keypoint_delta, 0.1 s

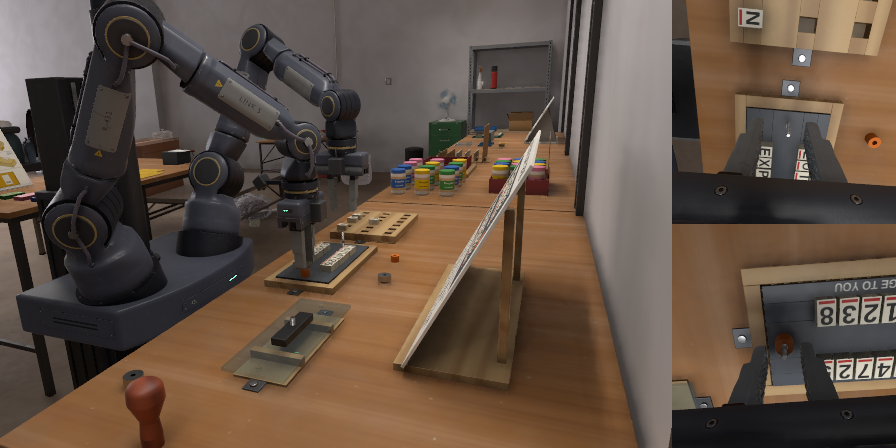R -72 307 899, 0 100 0, 37 0 93, 29. L 8 256 1112, 0 100 0, 92 0 -38, 36. Base. Camera 361, -1 26 97, 100 4 0

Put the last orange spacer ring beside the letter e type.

R500475481484499463514499538 L535515467505500499497500502 B500500500
